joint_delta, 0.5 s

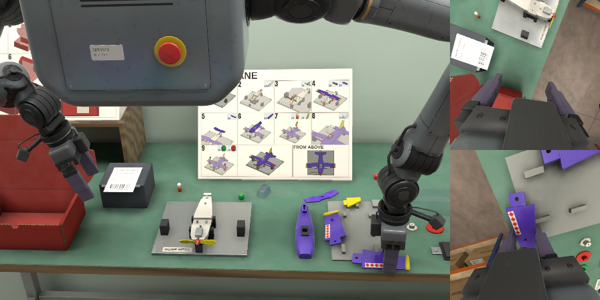R joints 36 74 -115 99 -9 -23 16, 159 -447 815, 7 -1 -100, 99 -9 7, 42. L joints -28 50 -8 132 -70 -36 30, 207 224 983, 6 -34 -94, -99 -17 0, 94. Torso joints 627. Base. Camera -936 -234 1737, 86 11 -50, 9 -99 -5

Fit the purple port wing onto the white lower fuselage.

R526548519577445471504484 L500501501500500501500500
